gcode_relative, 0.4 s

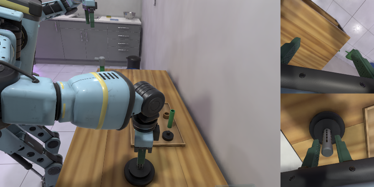R 365 -585 88, 1 0 -100, 46 89 0, 33. L 396 172 357, 0 0 -100, 0 100 0, 110. Base. Camera 174 -893 518, 42 76 -50, 89 -45 7

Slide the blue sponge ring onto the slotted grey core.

T1 G91 G1 X0.1 Y1.1 Z9.0 A0.0 B0.0 C-0.5 S73.9
